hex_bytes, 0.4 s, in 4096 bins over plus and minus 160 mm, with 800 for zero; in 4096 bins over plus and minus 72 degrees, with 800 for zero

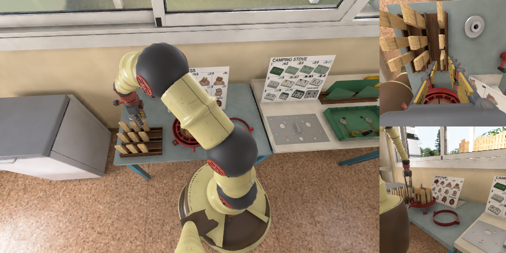R -282 785 465, 1 100 0, -7 1 100, 32. Base. Camera 1706, 0 88 47, 100 0 0

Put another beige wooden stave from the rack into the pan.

8007FB85C800800800FE2800800800
